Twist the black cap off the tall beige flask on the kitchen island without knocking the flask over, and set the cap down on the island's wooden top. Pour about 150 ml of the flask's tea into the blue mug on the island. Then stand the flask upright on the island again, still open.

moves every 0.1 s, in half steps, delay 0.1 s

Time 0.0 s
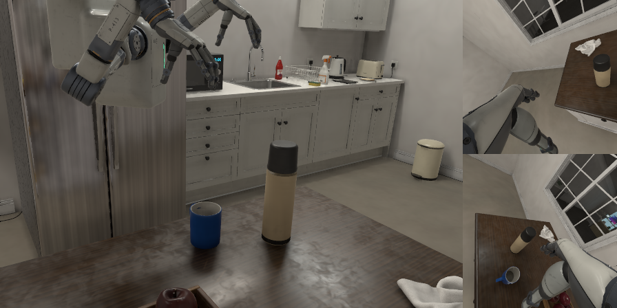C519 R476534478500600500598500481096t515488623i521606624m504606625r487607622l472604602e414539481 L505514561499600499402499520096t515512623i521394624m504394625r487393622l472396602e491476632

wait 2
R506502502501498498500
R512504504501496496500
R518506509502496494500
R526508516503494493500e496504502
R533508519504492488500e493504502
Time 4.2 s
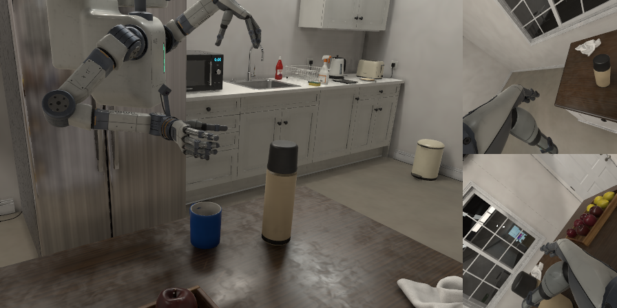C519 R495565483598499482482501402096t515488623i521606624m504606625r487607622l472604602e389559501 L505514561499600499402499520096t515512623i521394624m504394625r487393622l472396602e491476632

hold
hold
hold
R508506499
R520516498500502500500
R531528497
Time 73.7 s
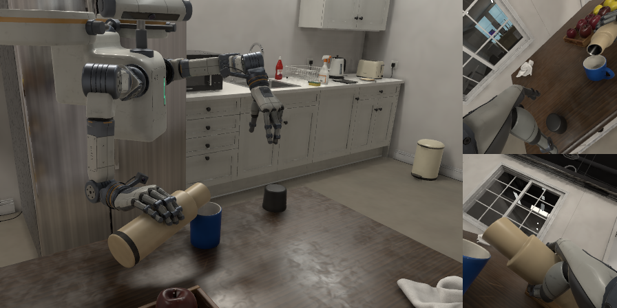C519 R473607439569557455542418460054t515512624i521583625m504581625r488583621l472587609e426536478 L526575524499600500455499589096t515513623i524394624m507393625r490460566l478461560e500537612

R499494502496500502500
R499496502496500502500
R499494502498500503500
R499494502498500503500
R500494500498500503500
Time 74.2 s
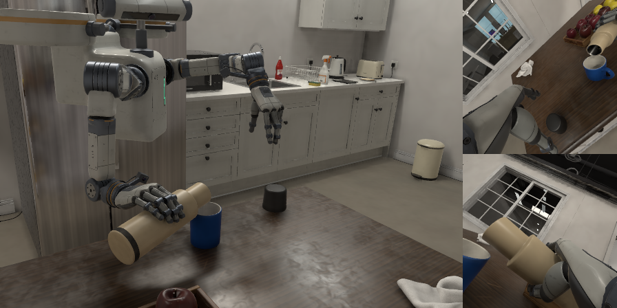C519 R473606439568557454543418462054t515512624i521583625m504581625r488583621l472587609e427535478 L526575524499600500455499589096t515513623i524394624m507393625r490460566l478461560e500537612

R500496500498500503500
R499496502
R499494502498500503500
hold
hold
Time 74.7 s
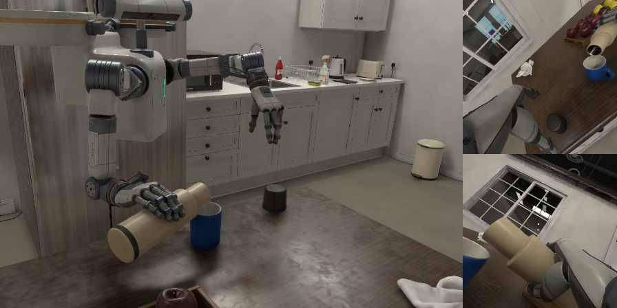C519 R473606439567557453544418463054t515512624i521583625m504581625r488583621l472587609e427534479 L526575524499600500455499589096t515513623i524394624m507393625r490460566l478461560e500537612

R499496502497500500500
R499496502496500502500
R500494503
hold
R499496502499500502500
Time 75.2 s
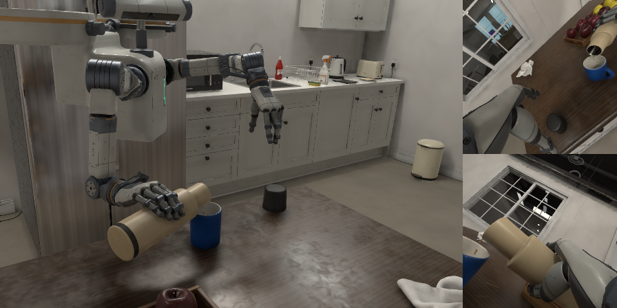C519 R473605439567557452545418465054t515512624i521583625m504581625r488583621l472587609e428533479 L526575524499600500455499589096t515513623i524394624m507393625r490460566l478461560e500537612

R499496502
R499496502498500503500
hold
R499496502
hold
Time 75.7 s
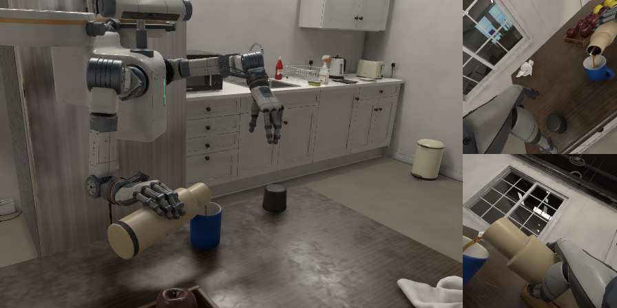C519 R473605439566557451546418466054t515512624i521583625m504581625r488583621l472587609e428533479 L526575524499600500455499589096t515513623i524394624m507393625r490460566l478461560e500537612

R500494500499500502500
hold
Rt499546486m501489497r500493499l501498500
hold
hold
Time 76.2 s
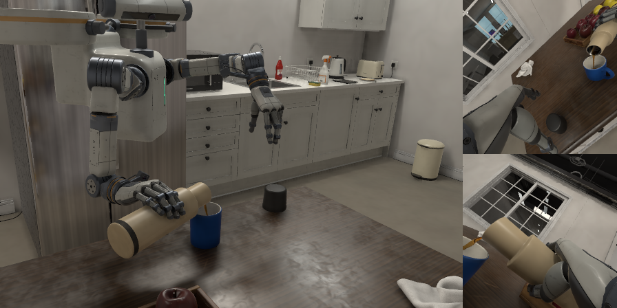C519 R473604439566557451546418466054t515512624i521583625m504581625r488583621l472587609e428533479 L526575524499600500455499589096t515513623i524394624m507393625r490460566l478461560e500537612

hold
Ri501479498l500496501
R500496503499500502500
hold
R499496502
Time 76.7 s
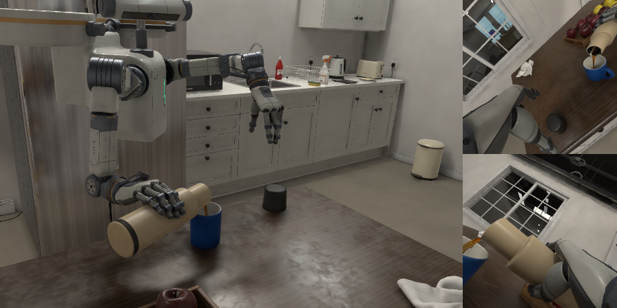C519 R473604439566557451546418466054t515512624i522583625m504581625r487583621l473588608e428533479 L526575524499600500455499589096t515513623i524394624m507393625r490460566l478461560e500537612

R499496502499500502500
hold
hold
Rt501546487l499496501
hold
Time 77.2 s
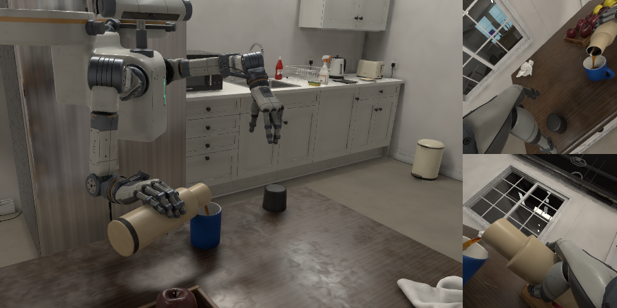C519 R473604440566557451547418467054t515512624i522583625m504581625r487583621l473588608e428532479 L526575524499600500455499589096t515513623i524394624m507393625r490460566l478461560e500537612

hold
R500496500499500502500
hold
R499496502
R499496502499500502500
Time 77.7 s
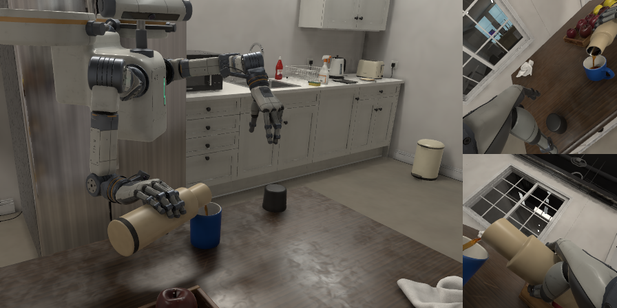C519 R473604439565557451547418467055t515512624i522583625m504581625r487583621l472588608e429532479 L526575524499600500455499589096t515513623i524394624m507393625r490460566l478461560e500537612

hold
Rt502547486
hold
hold
hold
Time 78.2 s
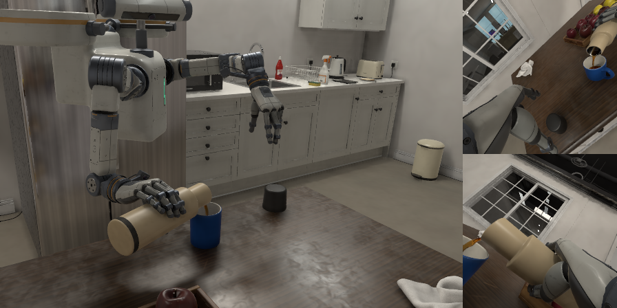C519 R473604439565557450547418467055t515512624i522583625m504581625r487583621l472587608e429532479 L526575524499600500455499589096t515513623i524394624m507393625r490460566l478461560e500537612

R499496502497500500500
hold
R499496502499500502500
hold
hold
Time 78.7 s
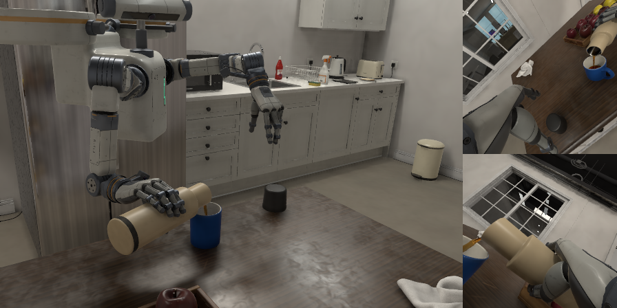C519 R473604440565557450547418468055t515512624i522583625m504581625r487583621l472587608e429532479 L526575524499600500455499589096t515513623i524394624m507393625r490460566l478461560e500537612

hold
hold
R500496500499500502500
hold
hold
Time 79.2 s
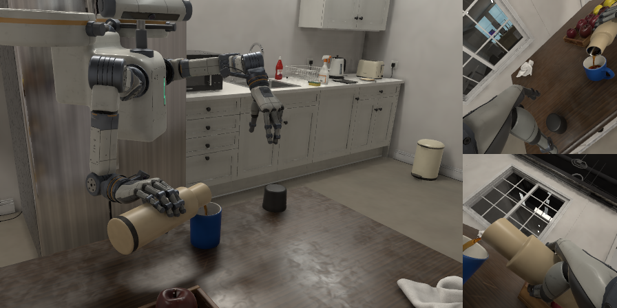C519 R473603439565557450547418468055t515512624i522583625m504581625r487583621l472587608e429532479 L526575524499600500455499589096t515513623i524394624m507393625r490460566l478461560e500537612

hold
hold
R499496502499500502500
hold
hold
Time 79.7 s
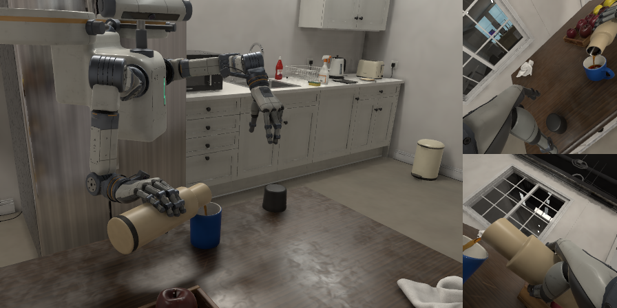C519 R472603439565557449548418469055t515512624i522583625m504581625r488583621l472587608e429532479 L526575524499600500455499589096t515513623i524394624m507393625r490460566l478461560e500537612

hold
hold
Rt503547486i499479498
hold
hold
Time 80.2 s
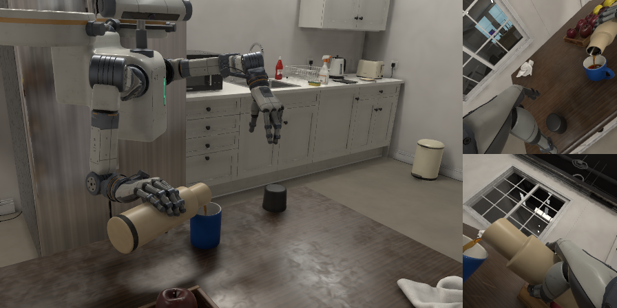C519 R472603439565557449548418469055t515512624i522583625m504581625r487583621l472587608e429531479 L526575524499600500455499589096t515513623i524394624m507393625r490460566l478461560e500537612

hold
hold
hold
hold
hold
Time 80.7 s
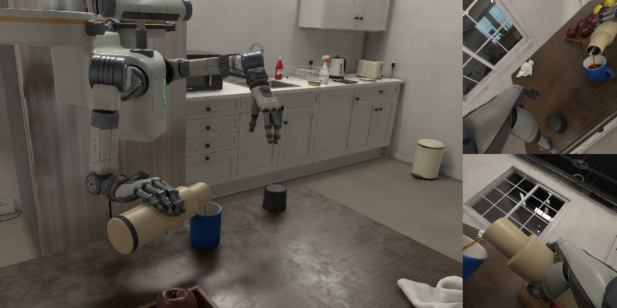C519 R472603439565557449548418469055t516512624i521583625m504581625r487583621l472587609e429531479 L526575524499600500455499589096t515513623i524394624m507393625r490460566l478461560e500537612

hold
hold
hold
hold
Rt501546486m501489498
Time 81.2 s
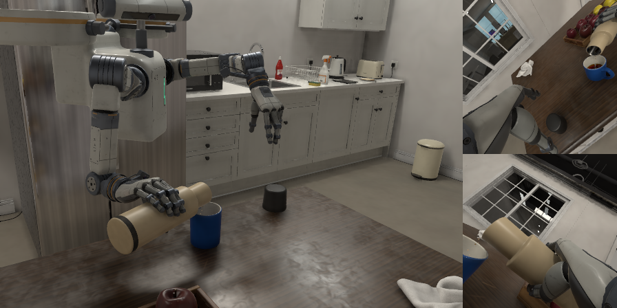C519 R472603439565557449548418469055t516512624i521583625m504581625r487583621l472587609e429531479 L526575524499600500455499589096t515513623i524394624m507393625r490460566l478461560e500537612

hold
hold
hold
R499502502504500498500
R500508500507500495500
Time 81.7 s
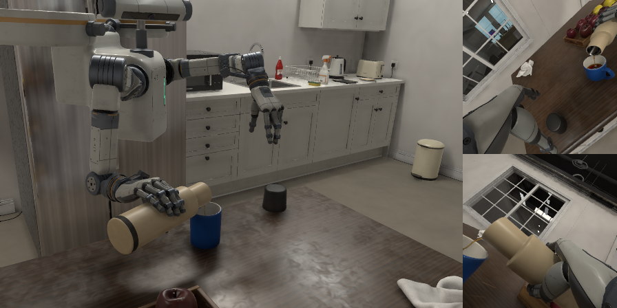C519 R472603439565557449548418469055t516512624i521583625m505581625r487583621l472587609e429531479 L526575524499600500455499589096t515513623i524394624m507393625r490460566l478461560e500537612

R500510500509500492500
R498510499511500493500
R497512500511500493500
R499510502511500493500
R499510502511500493500
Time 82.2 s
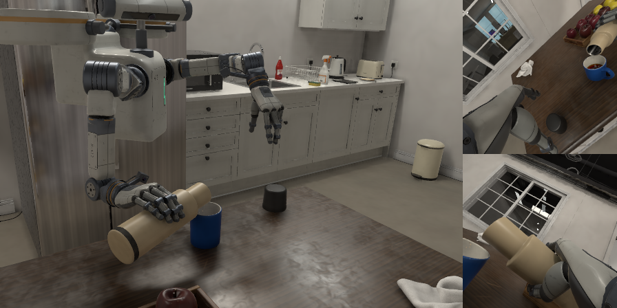C519 R473606439568557454543418462054t516512624i521583625m505581625r487583621l472587609e426535478 L526575524499600500455499589096t515513623i524394624m507393625r490460566l478461560e500537612

R500506500509500495500
R500506500507500495500
R500504503505500497500t500546486r501493499l501497500
hold
hold
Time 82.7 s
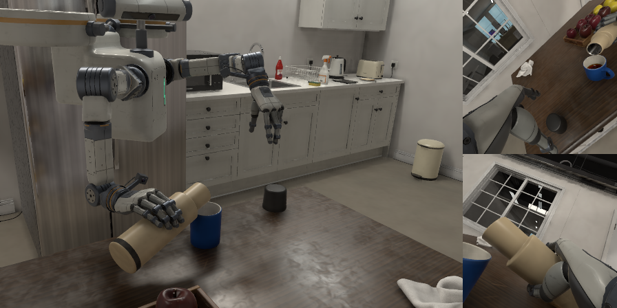C519 R473609440572556459537419455054t516512624i521583625m505581625r488583621l472587608e423538478 L526575524499600500455499589096t515513623i524394624m507393625r490460566l478461560e500537612

R500498500
hold
Rl500496501
hold
hold
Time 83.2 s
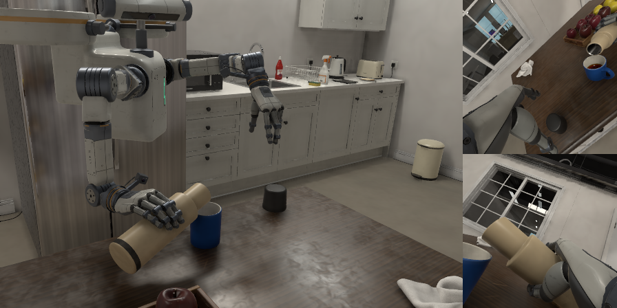C519 R473609440572556459537419454054t516512624i521583625m505581625r488583621l473587608e423538478 L526575524499600500455499589096t515513623i524394624m507393625r490460566l478461560e500537612

hold
hold
hold
hold
hold
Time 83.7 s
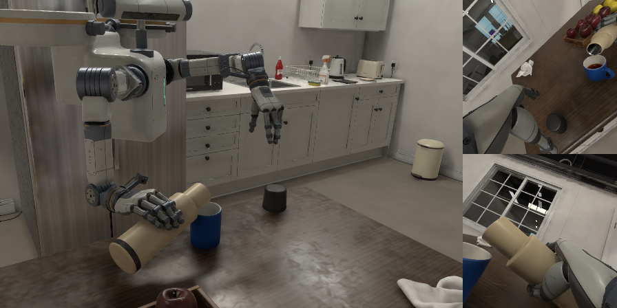C519 R473609440572557459538419454054t516512624i521583625m505581625r488583621l473586608e423538478 L526575524499600500455499589096t515513623i524394624m507393625r490460566l478461560e500537612

hold
hold
hold
hold
hold
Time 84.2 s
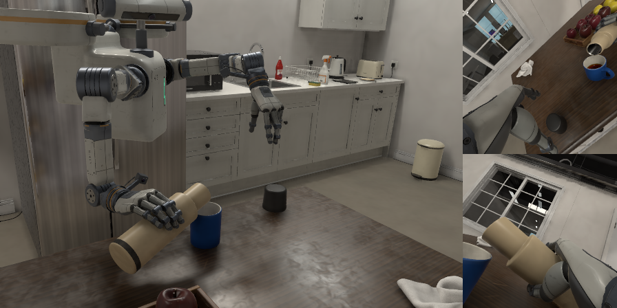C519 R473609440572557459538419454054t516512624i521583625m505581625r488583621l473586608e423538478 L526575524499600500455499589096t515513623i524394624m507393625r490460566l478461560e500537612

hold
hold
hold
hold
hold
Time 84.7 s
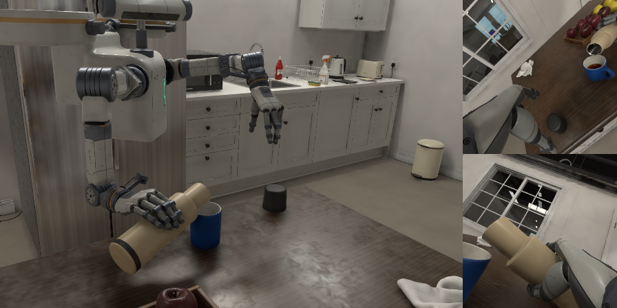C519 R473609440572557459538419454054t516512624i521583625m505581625r488583621l473586608e423538478 L526575524499600500455499589096t515513623i524394624m507393625r490460566l478461560e500537612

hold
hold
hold
hold
hold
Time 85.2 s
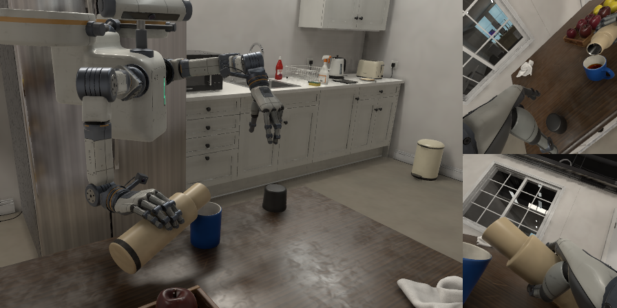C519 R473609440572557459538419454054t516512624i521583625m505581625r488583621l473586608e423538478 L526575524499600500455499589096t515513623i524394624m507393625r490460566l478461560e500537612

hold
hold
hold
hold
hold
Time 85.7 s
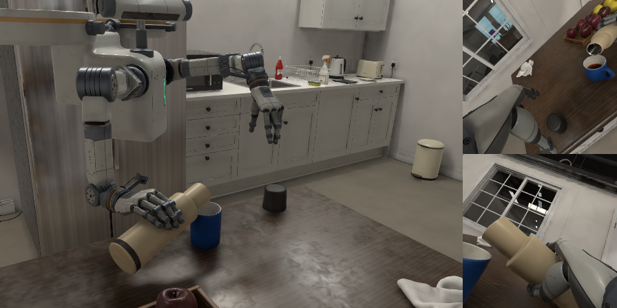C519 R473609440572557459538419454054t516512624i521583625m505581625r488583621l473586608e423538478 L526575524499600500455499589096t515513623i524394624m507393625r490460566l478461560e500537612

hold
hold
hold
hold
hold
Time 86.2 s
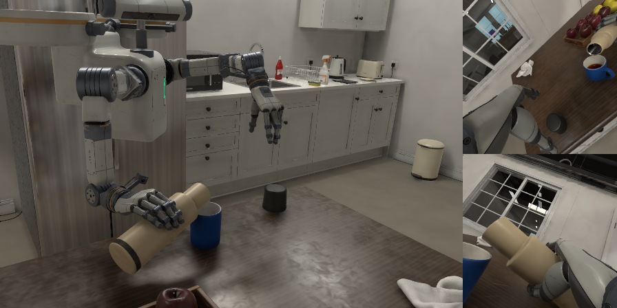C519 R473609440572557459538419454054t516512624i521583625m505581625r488583621l473586608e423538478 L526575524499600500455499589096t515513623i524394624m507393625r490460566l478461560e500537612

hold
hold
hold
hold
hold
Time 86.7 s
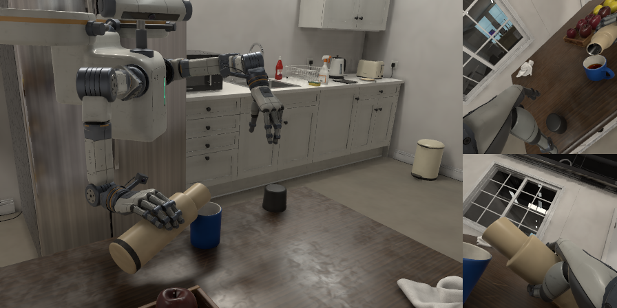C519 R473609440572557459538419454054t516512624i521583625m505581625r488583621l473586608e423538478 L526575524499600500455499589096t515513623i524394624m507393625r490460566l478461560e500537612

hold
hold
Rt499547486i501479498m500489498
hold
hold
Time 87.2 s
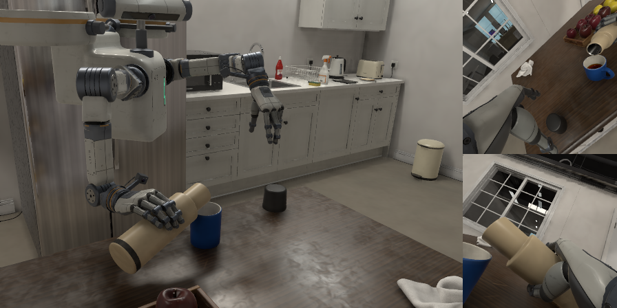C519 R473609440572557459538419454054t516512624i521583625m505581625r488583621l473586608e423538478 L526575524499600500455499589096t515513623i524394624m507393625r490460566l478461560e500537612

hold
hold
hold
hold
hold
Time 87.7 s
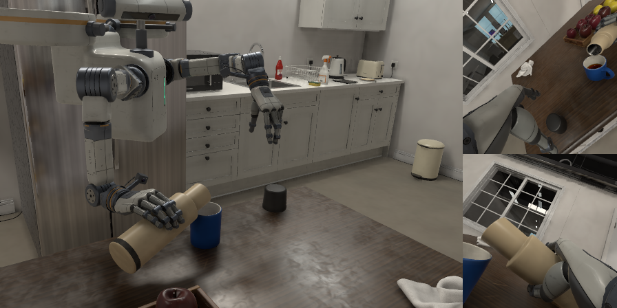C519 R473609440572557459538419454054t515512624i522583625m504581625r488583621l473587608e423538478 L526575524499600500455499589096t515513623i524394624m507393625r490460566l478461560e500537612

hold
hold
hold
hold
hold
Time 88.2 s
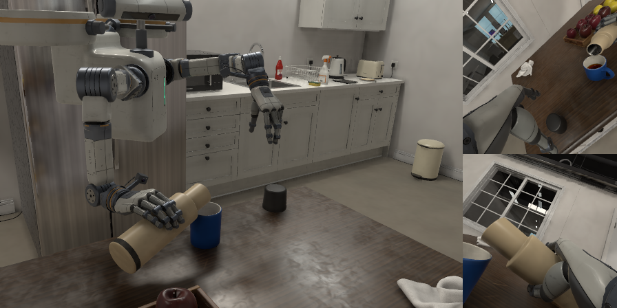C519 R473609440572557459538419454054t515512624i522583625m504581625r488583621l473587608e423538478 L526575524499600500455499589096t515513623i524394624m507393625r490460566l478461560e500537612

hold
hold
hold
hold
hold
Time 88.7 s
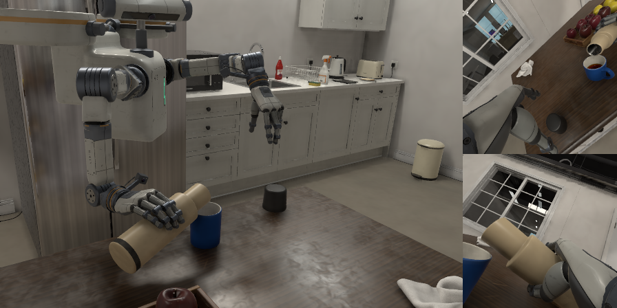C519 R473609440572557459538419454054t515512624i522583625m504581625r488583621l473587608e423538478 L526575524499600500455499589096t515513623i524394624m507393625r490460566l478461560e500537612

hold
Rt501547486l499496501
hold
hold
hold
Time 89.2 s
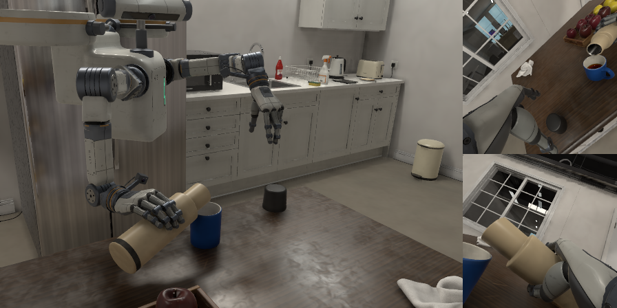C519 R473609440572557459538419454054t516512624i522583625m504581625r488583621l472587608e423538478 L526575524499600500455499589096t515513623i524394624m507393625r490460566l478461560e500537612

hold
hold
hold
hold
hold
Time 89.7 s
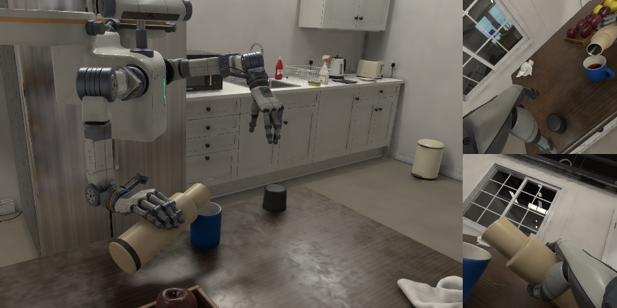C519 R473609440572557459538419454054t516512624i522583625m504581625r488583621l472587608e423538478 L526575524499600500455499589096t515513623i524394624m507393625r490460566l478461560e500537612

hold
hold
hold
hold
hold
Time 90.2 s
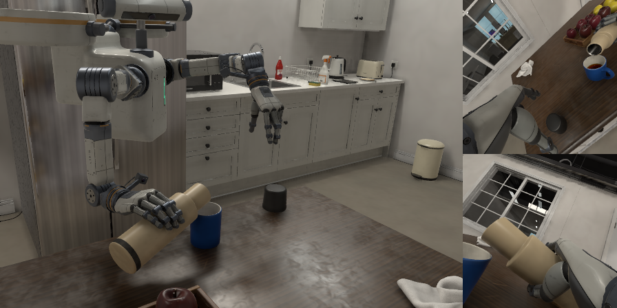C519 R473609440572557459538419454054t516512624i522583625m504581625r488583621l472587608e423538478 L526575524499600500455499589096t515513623i524394624m507393625r490460566l478461560e500537612

hold
hold
hold
hold
hold
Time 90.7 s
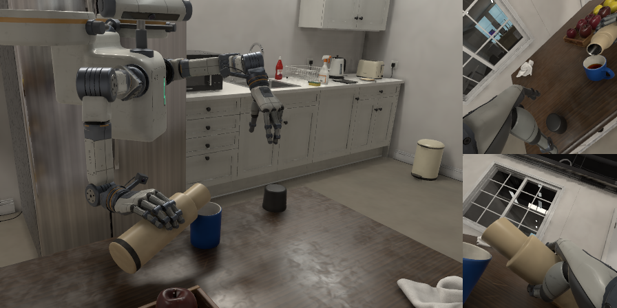C519 R473609440572557459538419454054t516512624i522583625m504581625r488583621l472587608e423538478 L526575524499600500455499589096t515513623i524394624m507393625r490460566l478461560e500537612

hold
hold
hold
hold
hold
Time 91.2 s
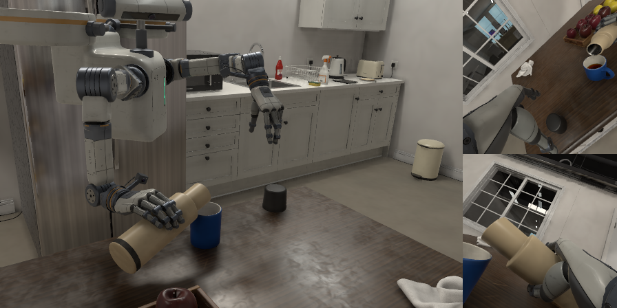C519 R473609440572557459538419454054t516512624i522583625m504581625r488583621l472587608e423538478 L526575524499600500455499589096t515513623i524394624m507393625r490460566l478461560e500537612

hold
hold
hold
hold
hold
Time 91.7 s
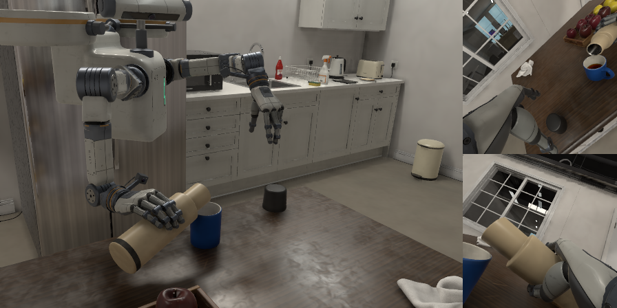C519 R473609440572557459538419454054t516512624i522583625m504581625r488583621l472587608e423538478 L526575524499600500455499589096t515513623i524394624m507393625r490460566l478461560e500537612

hold
hold
hold
R499496502
R499494502496500502500
